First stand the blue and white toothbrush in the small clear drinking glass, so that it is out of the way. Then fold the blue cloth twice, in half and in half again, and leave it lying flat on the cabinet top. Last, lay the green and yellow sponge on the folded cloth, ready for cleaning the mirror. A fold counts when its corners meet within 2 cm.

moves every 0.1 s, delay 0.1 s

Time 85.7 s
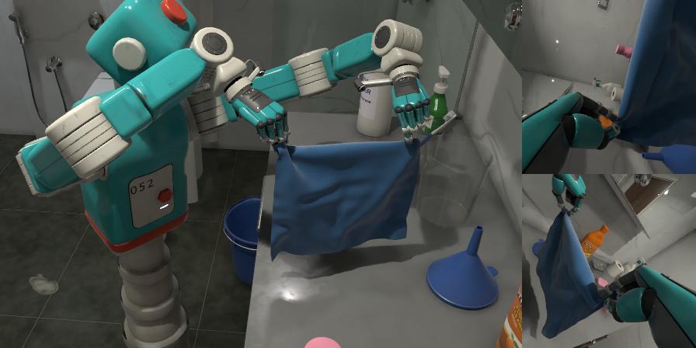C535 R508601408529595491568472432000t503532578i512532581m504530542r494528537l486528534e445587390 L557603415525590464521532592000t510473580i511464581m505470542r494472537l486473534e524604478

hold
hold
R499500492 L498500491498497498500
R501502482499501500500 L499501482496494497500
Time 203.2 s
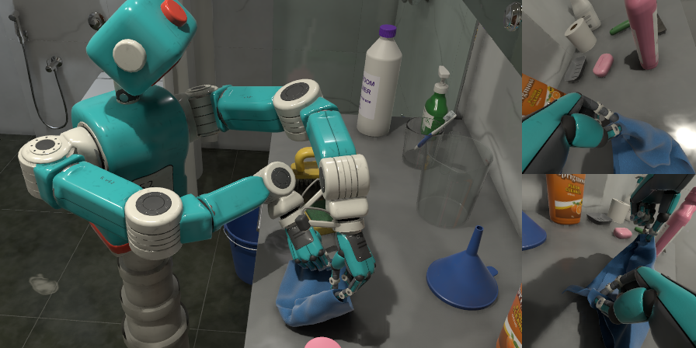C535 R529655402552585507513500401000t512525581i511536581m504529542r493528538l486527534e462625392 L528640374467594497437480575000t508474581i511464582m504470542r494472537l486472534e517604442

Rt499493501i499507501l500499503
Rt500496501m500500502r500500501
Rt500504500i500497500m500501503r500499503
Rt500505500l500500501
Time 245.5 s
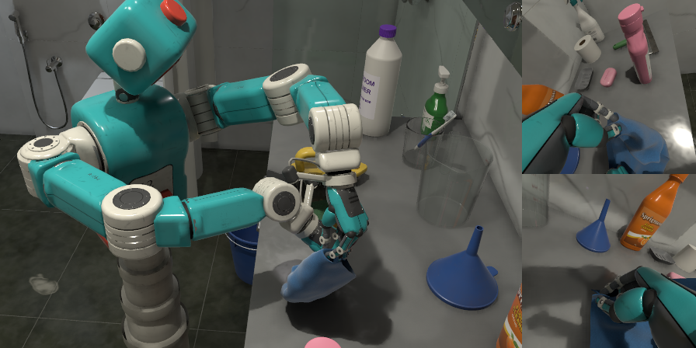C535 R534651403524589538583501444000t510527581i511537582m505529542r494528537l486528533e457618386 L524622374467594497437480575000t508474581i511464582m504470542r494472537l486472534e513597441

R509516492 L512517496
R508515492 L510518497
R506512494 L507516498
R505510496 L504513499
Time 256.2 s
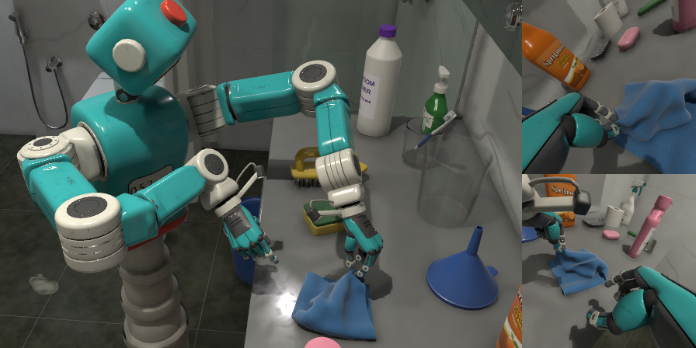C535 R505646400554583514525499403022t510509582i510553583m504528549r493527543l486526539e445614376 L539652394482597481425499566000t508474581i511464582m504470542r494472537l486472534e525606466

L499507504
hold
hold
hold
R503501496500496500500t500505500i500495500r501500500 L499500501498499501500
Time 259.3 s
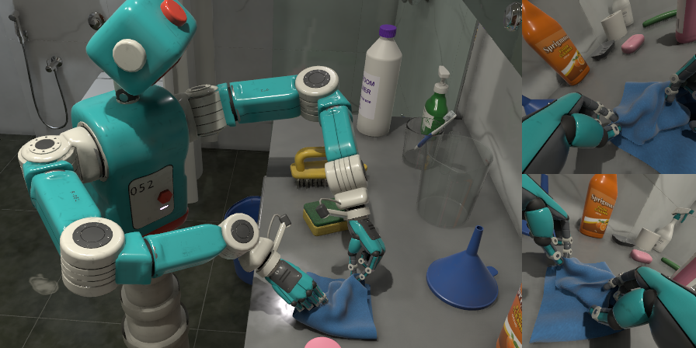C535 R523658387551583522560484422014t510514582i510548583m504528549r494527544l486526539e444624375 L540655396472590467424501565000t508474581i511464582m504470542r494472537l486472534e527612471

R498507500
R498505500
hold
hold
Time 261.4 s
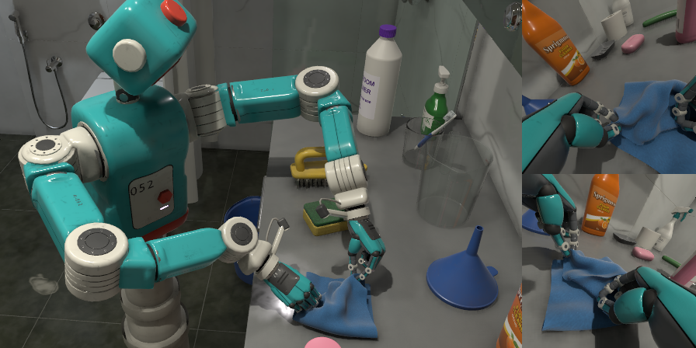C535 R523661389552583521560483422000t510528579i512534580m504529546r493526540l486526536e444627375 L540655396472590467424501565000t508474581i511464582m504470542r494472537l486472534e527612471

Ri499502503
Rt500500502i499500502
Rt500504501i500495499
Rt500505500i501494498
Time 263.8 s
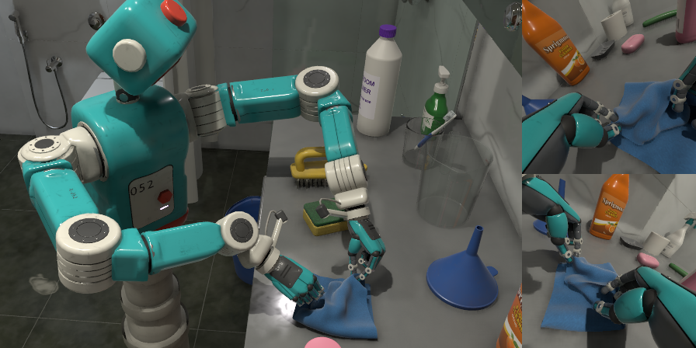C535 R522656388543586528571487430010t509517583i510545583m504529547r494527541l486526538e443622374 L540655396472590467424501565000t508474581i511464582m504470542r494472537l486472534e527612471

R498498498501485506500m500500501r500500501
R499498497500485506500m500500501r500500501
R499498497500486506500r500500501
R498498498500488505500
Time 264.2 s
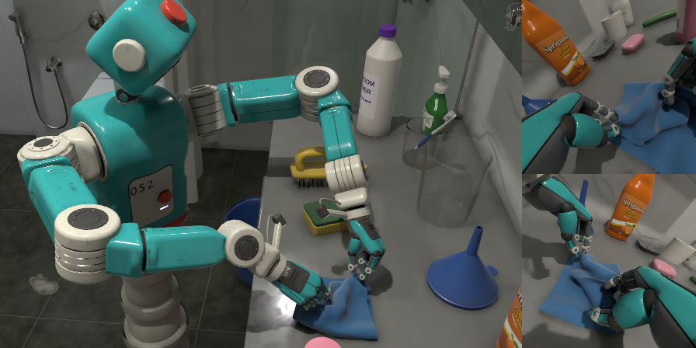C535 R522656387528589537585495448018t510512583i510550583m504529549r494527543l486526539e444618374 L540655396472590467424501565000t508474581i511464582m504470542r494472537l486472534e527612471

R498498499501491504500
R498498501501494502500
R498499501500496501500
hold
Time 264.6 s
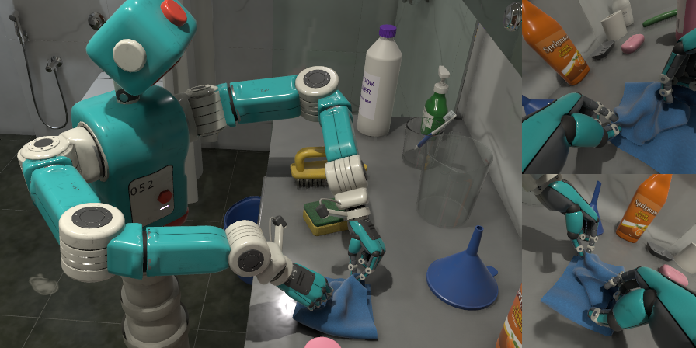C535 R522655387519590540591499458018t510512583i510550583m504529549r494527543l486526539e445618375 L540655396472590467424500565000t508474581i511464582m504470542r494472537l486472534e527612471

R498500501
hold
hold
R501501498499499500500
R505504494498497501500
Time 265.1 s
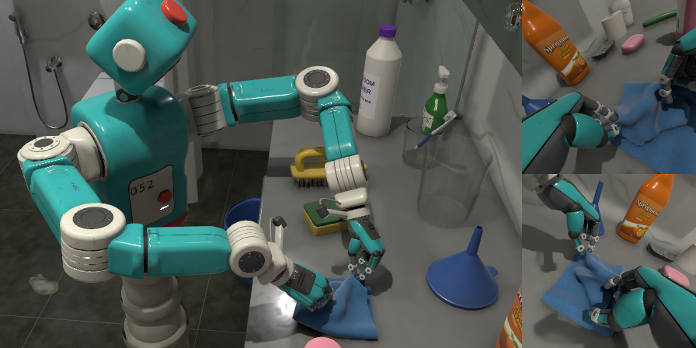C535 R522655386518590540591500459018t510512583i510550583m504529549r494527543l486526539e445618375 L540655396472590467424501565000t508474581i511464582m504470542r494472537l486472534e527612471

R508505492498495501500
R508505492498495501500
R505505494498496500500
R501506497499498500500
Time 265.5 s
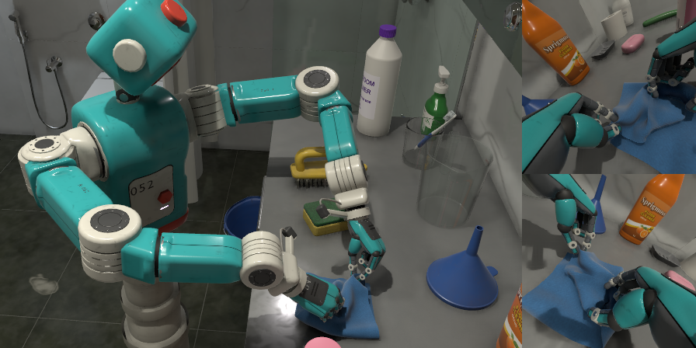C535 R526658383514591538594500465018t510512583i510550583m504529549r494527543l486526539e450621379 L540655396472590467424500565000t508474581i511464582m504470542r494472537l486472534e527612471

R499506499
R498506501
R497504502
hold
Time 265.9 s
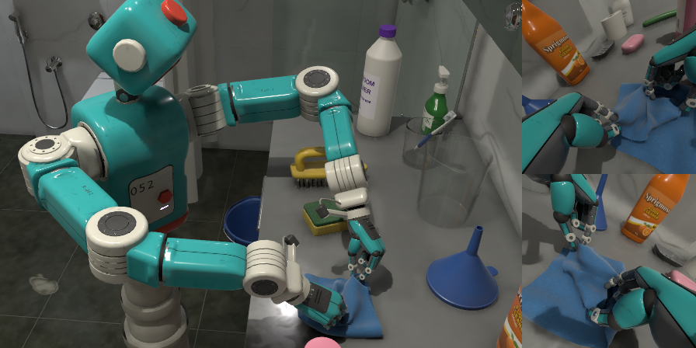C535 R527661382514591538594500466018t510512583i510550583m504529549r494527543l486526539e451624380 L540655396472590467424501565000t508474581i511464582m504470542r494472537l486472534e527612471

R497500501
hold
hold
Ri499500500
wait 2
R497501501498502497500
R497502501497504494500
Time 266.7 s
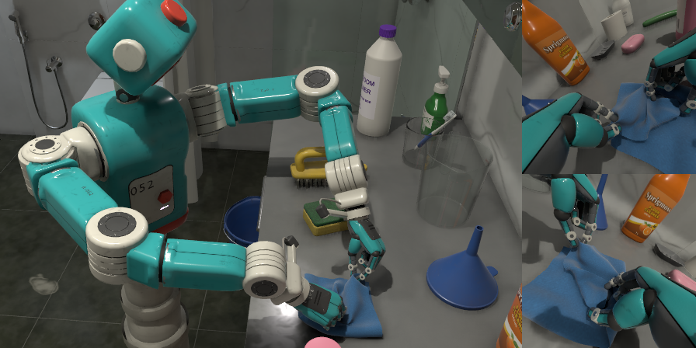C535 R527661382514591538594500466018t510512583i510550583m504529549r494527543l486526539e451624380 L540655396472590467424501565000t508474581i511464582m504470542r494472537l486472534e527612471

R497502501498503495500
hold
hold
hold
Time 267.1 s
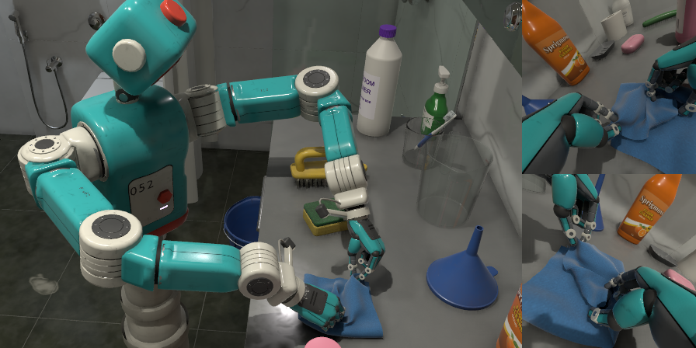C535 R527662382520591535593494463018t510512583i510550583m504529549r494527543l486526539e449624378 L540655396472590467424501565000t508474581i511464582m504470542r494472537l486472534e527612471

R497499501
Rt500502500i500498500
R499499500t501508499i501493499m500500499
R500499500t501513497i502488497m500500498r500500499l500500499
R500500500t501516496i502485496r500500498l500500498
R500500500t501513496m500500498
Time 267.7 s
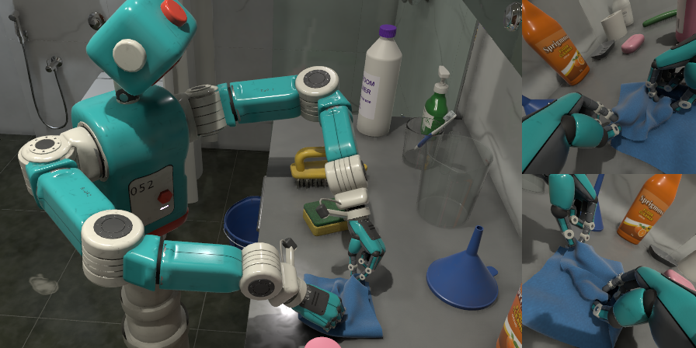C535 R527662382520591535593494463005t511520581i511541581m504529548r494527543l486526538e450624379 L540655396472590467424500565000t508474581i511464582m504470542r494472537l486472534e527612471

R500500500i501493498m500500498r500500498
R500500500t501508497i501493498m500500498l501500498
R500500500t501509497m500500498r500500498
R500500500i501492497m500500498
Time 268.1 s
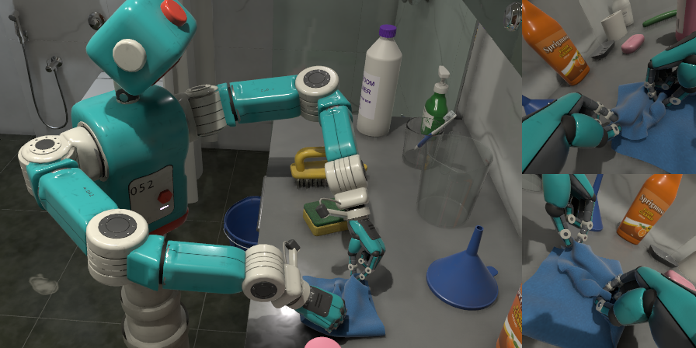C535 R529662381520591535593494463000t510524580i511538581m504529546r494527540l486526536e451625380 L540655396472590467424501565000t508474581i511464582m504470542r494472537l486472534e527612471

Rm500500498r500500498l500500498
Rt501510497i501491497m500500498
Rm500500498
Rr499501499l500501500
Rm500501499l500501500
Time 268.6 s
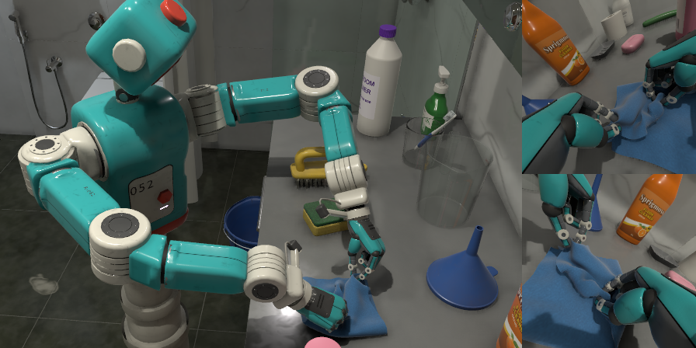C535 R529662381520591535593494463000t510524581i512538581m504529542r494527538l486526534e452625381 L540655396472590467424501565000t508474581i511464582m504470542r494472537l486472534e527612471

Rt501511496i501490496
Rr500501499
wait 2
R497498501
R497496501
R496493502
R495491503
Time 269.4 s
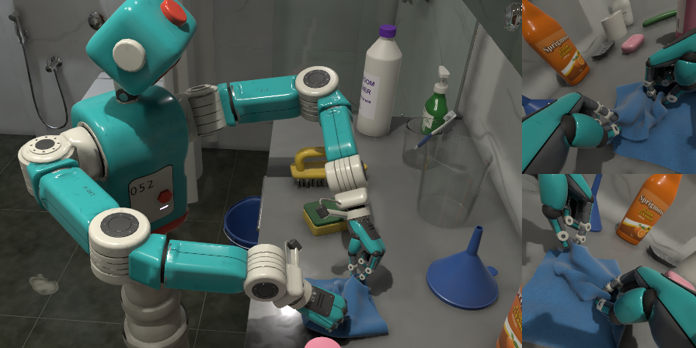C535 R529661381520591535593494463000t510525581i511536581m504530542r493528537l486527534e452625381 L540655396472590467424500565000t508474581i511464582m504470542r494472537l486472534e527612471

R494489504
R493489504
R494493504
Ri501491496
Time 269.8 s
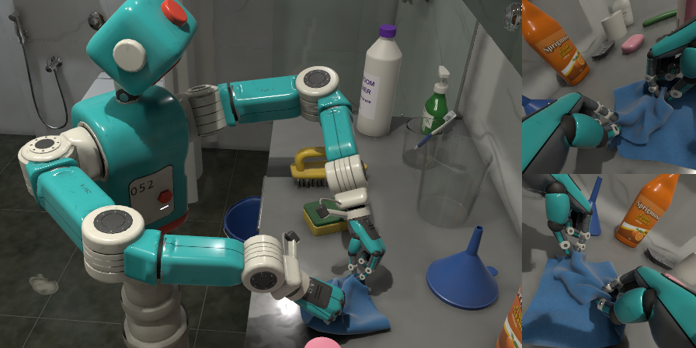C535 R528658382520591535593494463000t509525581i511536581m504530542r493528537l486527534e450622379 L540655396472590467424501565000t508474581i511464582m504470542r494472537l486472534e527612471

R497499501
hold
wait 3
R496499502
hold
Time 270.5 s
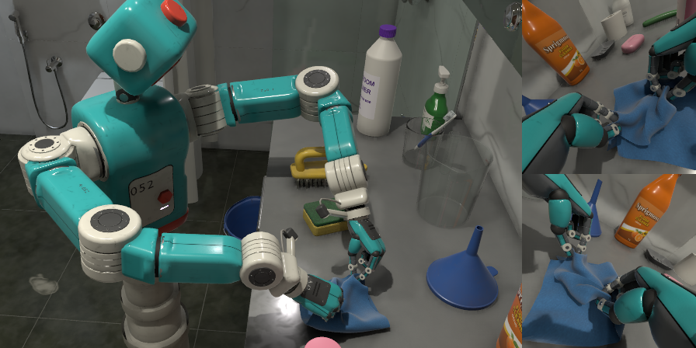C535 R527657382520591535593494463000t509525581i511536581m504530542r493528537l486527534e450621378 L540655396472590467424501565000t508474581i511464582m504470542r494472537l486472534e527612471

R497499501
hold
hold
R497503501
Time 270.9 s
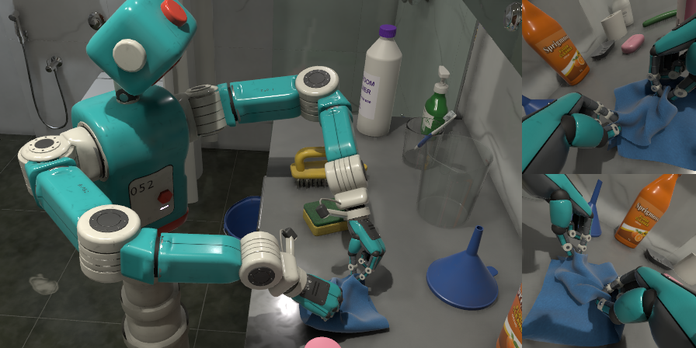C535 R527657382520591535593494463000t509525581i511536581m504530542r493528537l486527534e449621378 L540655396472590467424501565000t508474581i511464582m504470542r494472537l486472534e527612471

R497506500
R497507500t502511496
R497506501
R497505502
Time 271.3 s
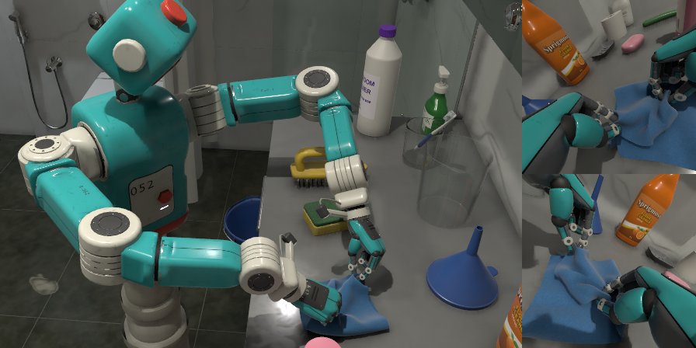C535 R527660382520591535593494463000t509525581i511536581m504530542r493528537l486527534e449623378 L540655396472590467424501565000t508474581i511464582m504470542r494472537l486472534e527612471

R498503502t502510496
R499501501t502507498i501494498m500500501r500500501l500500501
R500500500t501499500i500501500m500498503r500499503l500499503
Rt501494501i499506501m500499506r500498505
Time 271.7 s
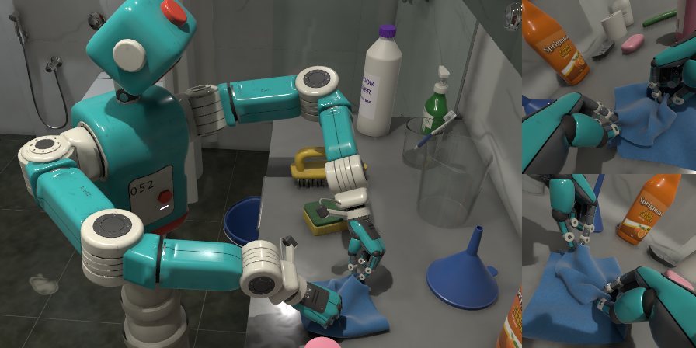C535 R527661382520591535593494463000t509525581i511537581m504529542r493528538l486527534e450624379 L540655396472590467424501565000t508474581i511464582m504470542r494472537l486472534e527612471

Rt501494501i499506501r500499505
R498496501t501494501i499505501l500500501
R498494501t500498501l500500501
Ri500500501m500500501r500500501
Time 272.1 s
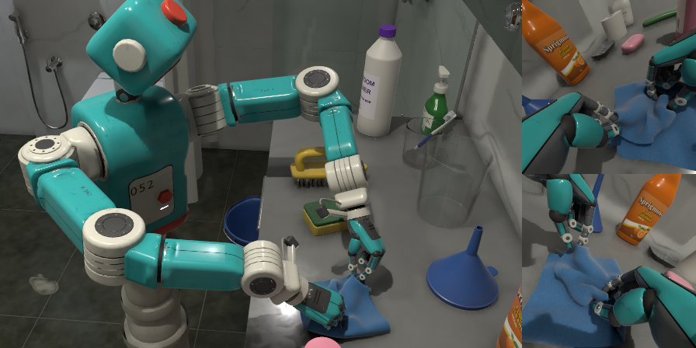C535 R528660382520591535593494463007t510519582i510543582m504528548r493527543l486526537e450624379 L540655396472590467424500565000t508474581i511464582m504470542r494472537l486472534e527612471

R497498501t500501500i500499500m500500501l500500501
Ri500499500
Rl500500501
hold
Rl501500501
hold
R498500501
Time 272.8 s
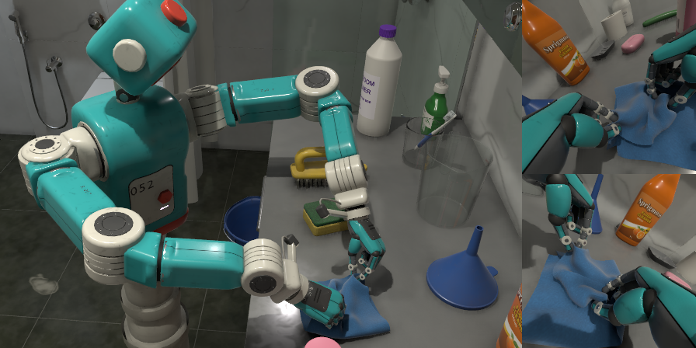C535 R528660382520591535593494463007t510519582i510543583m504528549r493527544l486526539e450623379 L540655396472590467424501565000t508474581i511464582m504470542r494472537l486472534e527612471

R498501501t500502500i500498500
Rt500507498i501493498
R498500501t501513496i502488496m500500498r500500498l500500498
Rt501515495i502486495
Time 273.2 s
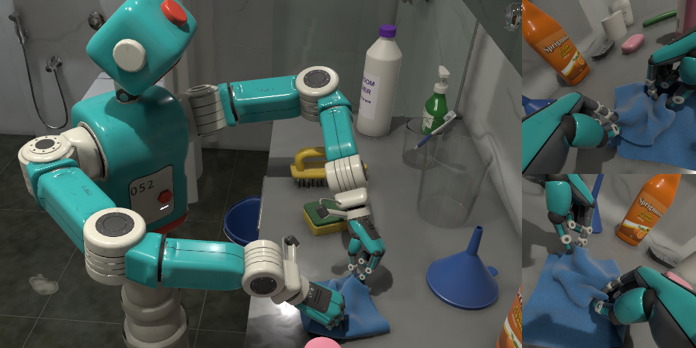C535 R528660382520591535593494463001t510523582i510539582m504528548r493527544l486526539e450624379 L540655396472590467424501565000t508474581i511464582m504470542r494472537l486472534e527612471

R498499501i502490496m500500498
Rm500500498r500500498l500500498
Ri502490496m500500498
Rt501511495m500500498r500500498
Rm500500498r500500498l500500498
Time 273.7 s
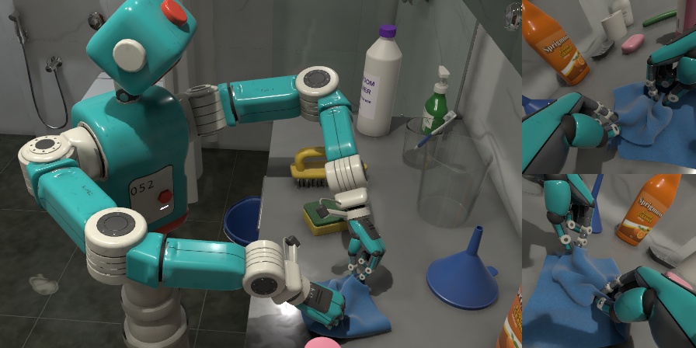C535 R528660382520591535593494463000t510526581i512536582m504529545r494527540l486526536e451624380 L540655396472590467424501565000t508474581i511464582m504470542r494472537l486472534e527612471

Rt501512495i501489495m500500498
Rm500500498r500500498
Rl500501499
Rm500501499r500501499
hold
R497497502m500501499l500501500
R497494502r500501499
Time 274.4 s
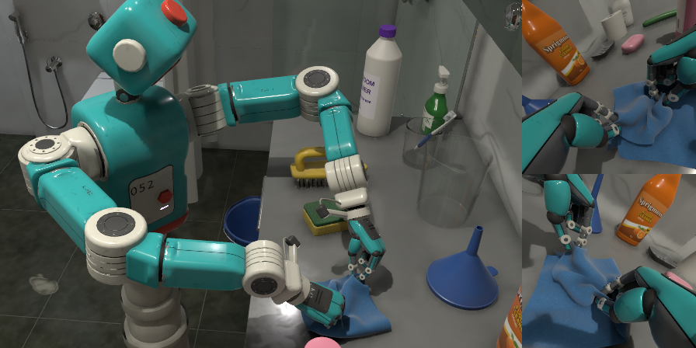C535 R528660382520591535593494463000t510525581i511536582m505530542r494527538l486527534e451624380 L540655396472590467424501565000t508474581i511464582m504470542r494472537l486472534e527612471

R496492501
R495491501
R495492502
R495492503
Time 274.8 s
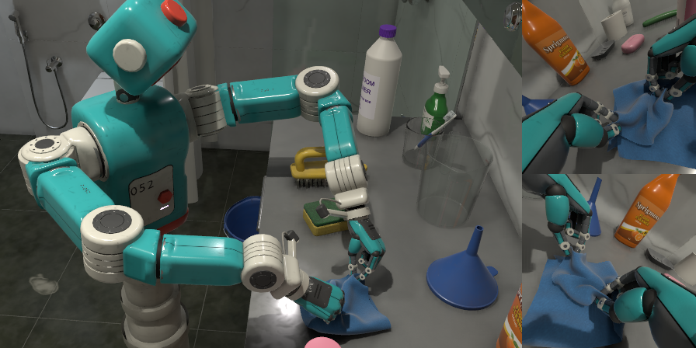C535 R528657382520591535593494463000t510525581i511536582m505530541r494528537l485528534e450622379 L540655396472590467424501565000t508474581i511464582m504470542r494472537l486472534e527612471

R495495502
hold
hold
hold
R492501500
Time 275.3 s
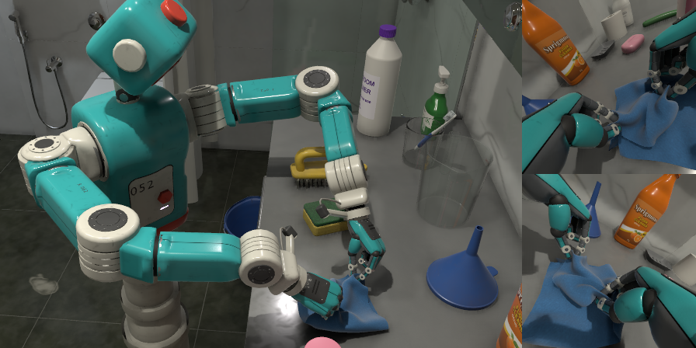C535 R527656382520591535593494463000t510525581i511536582m505530541r494528537l485528534e449621378 L540655396472590467424501565000t508474581i511464582m504470542r494472537l486472534e527612471

R487502500
R486504500
R488505500
R491507500
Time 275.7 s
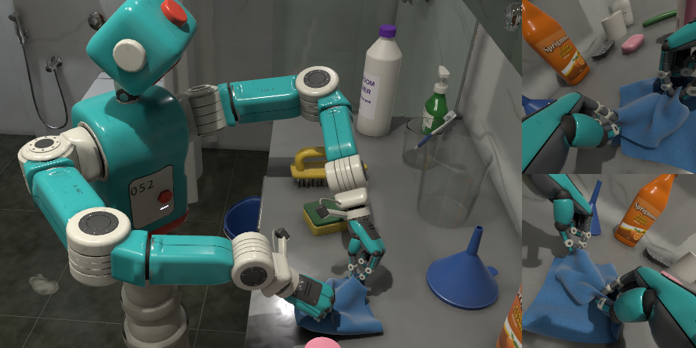C535 R524657382520591535593494463000t510525581i511536582m505530541r494528537l485528534e446621376 L540655396472590467424501565000t508474581i511464582m504470542r494472537l486472534e527612471

R493507501
R495504501t501506498i501494498m500500501r500500501l500500501
R497501501t500496500i499504500m500499504r500499504l500499502
Rt500489501i499511501m500498505l500499503
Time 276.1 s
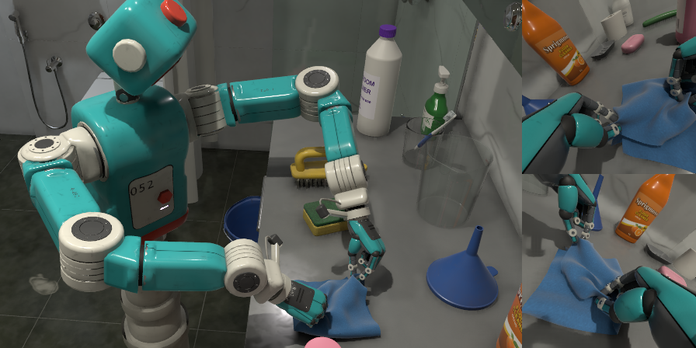C535 R522660381520591535593494463000t510525581i511536582m505530542r494528537l485528534e444622375 L540655396472590467424500565000t508474581i511464582m504470542r494472537l486472534e527612471

Rt500488501i499512501m500499505r500499505l501498504
Ri499509501l501499504
Rt500497500i500503500m499501503
Rl500500501
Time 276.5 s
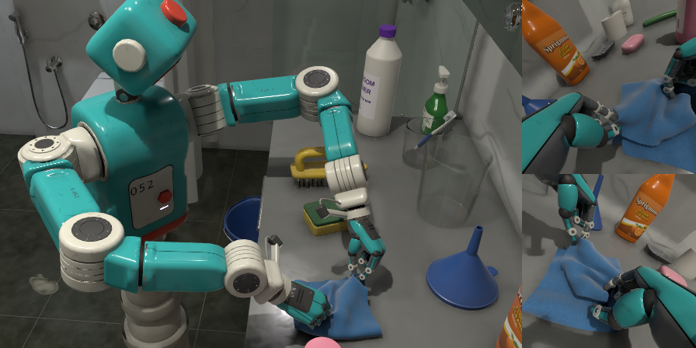C535 R522660381520591535593494463014t510514582i510548583m505528547r494527543l486526538e444622375 L540655396472590467424501565000t508474581i511464582m504470542r494472537l486472534e527612471

Ri500499500m500500501
hold
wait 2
R494492503
R490484505e495488497
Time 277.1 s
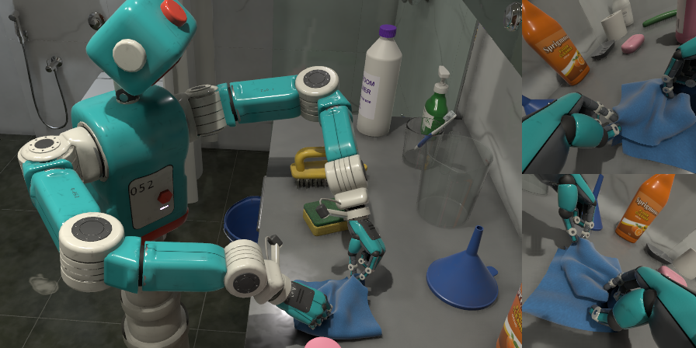C535 R522660382520591535593494463014t510514582i510548583m504529549r494527543l486526539e444622375 L540655396472590467424500565000t508474581i511464582m504470542r494472537l486472534e527612471

R487482506501502500500e493484496
R487486508501503500500e491488496
R486490509503508500500
R485493510504513499500
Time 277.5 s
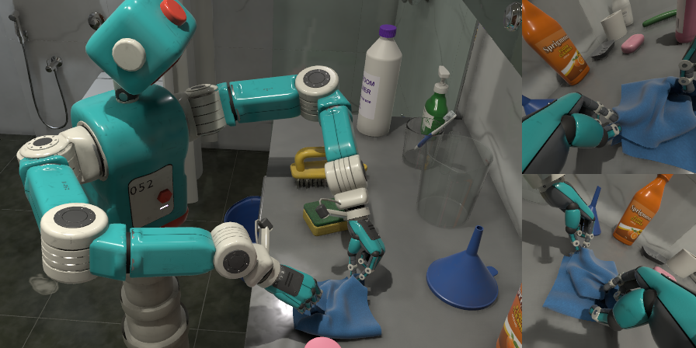C535 R517653384522591535591494459014t510514582i510548583m504529549r494527543l486526539e440616373 L540656396472590467424500565000t508474581i511464582m504470542r494472537l486472534e527611471

R483496512505516499500
R482497514506517500500t500497500i500503500
R482498514506518500500
R484499513506518499500
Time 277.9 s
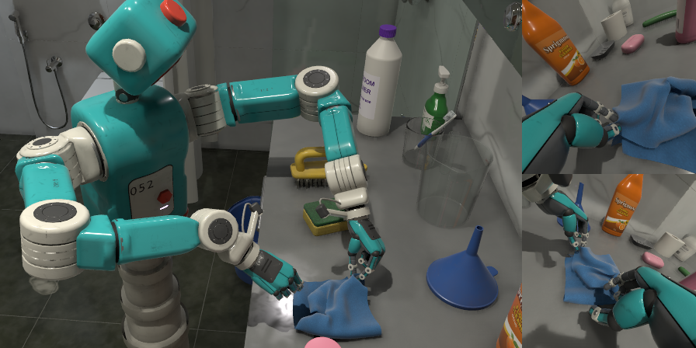C535 R511652389530588536579498439016t510513582i510549583m504529549r494527543l486526539e436613371 L540655396472590467424501565000t508474581i511464582m504470542r494472537l486472534e527612471

R486500511504518498500
R488500509503518497500
R490501508502518497500
R491501508502519497500
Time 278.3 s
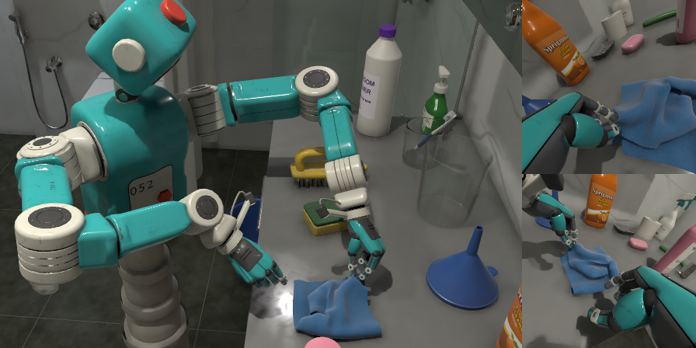C535 R506652393542585531560499420019t510511582i510551583m504529549r494527543l486526539e434614370 L540655396472590467424500565000t508474581i511464582m504470542r494472537l486472534e527612471

R491501508502519497500
R491502508502518497500
R493502508502516497500
R494502507501513497500
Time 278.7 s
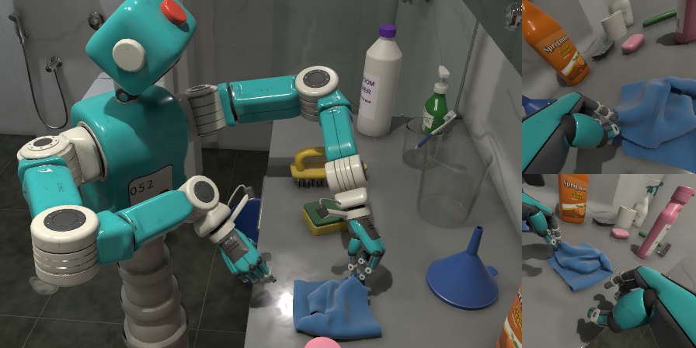C535 R503652396553582520537499407019t510511582i510551583m504529549r494527543l486526539e438616372 L540655396472590467424500565000t508474581i511464582m504470542r494472537l486472534e527612471

R495502505501510498500
R496502503501506499500
hold
hold
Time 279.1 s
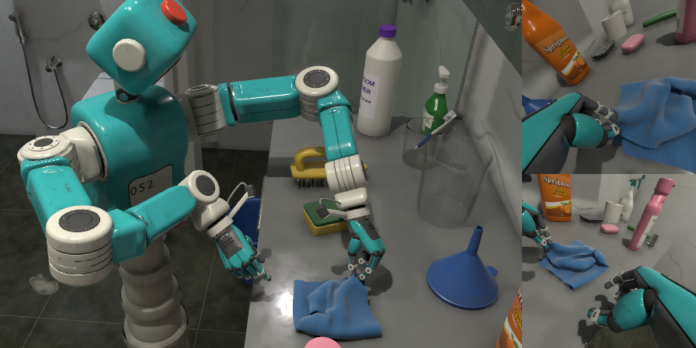C535 R502653397557581515525500403019t510511582i510551583m504529549r494527543l486526539e442618373 L540655396472590467424500565000t508474581i511464582m504470542r494472537l486472534e527612471

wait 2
R499499500
R500499500
hold
R499500500
hold
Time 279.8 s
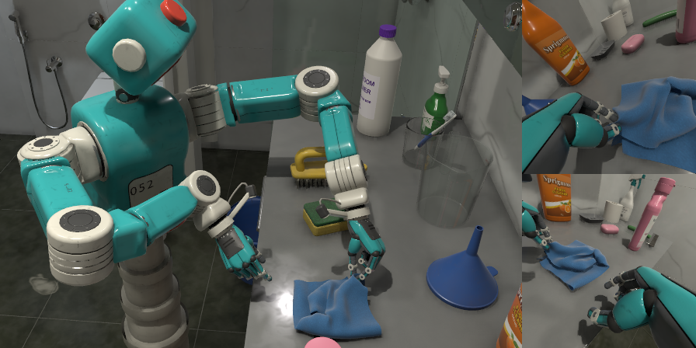C535 R503653397557581515525500403019t510511582i510551583m504529549r494527543l486526539e442618373 L540655396472590467424501565000t508474581i511464582m504470542r494472537l486472534e527612471

hold
L496491494502501499500
L495482487505502499500
L493476483506503499500
L492474482506504498500
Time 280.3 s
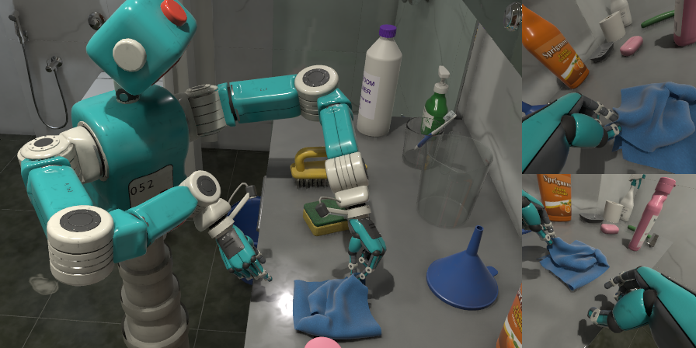C535 R503653397557581515525500403019t510511582i510551583m504529549r494527543l486526539e442618373 L540652393472591470425499566000t508474581i511464582m504470542r494472537l486472534e526610468

L491475483506504498500
L491476485506504499500
L492475485505504499500
L492474484505504500500
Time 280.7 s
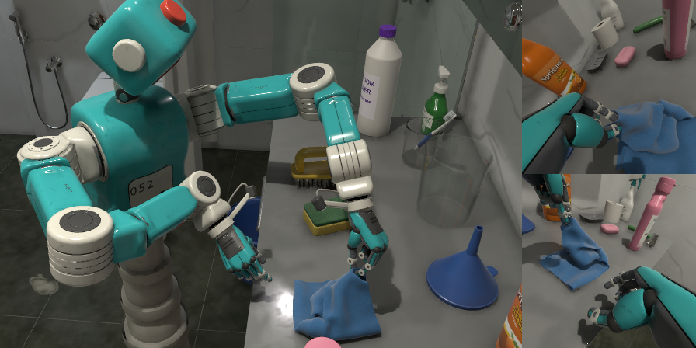C535 R503653397557581515525500403019t510511582i510551583m504529549r494527543l486526539e442618373 L537643387473594479428495569000t508474581i511464582m504470542r494472537l486472534e524605459

L490474483505504500500
L489475484505504500500
L490478486504503499500
L492482489503502499500
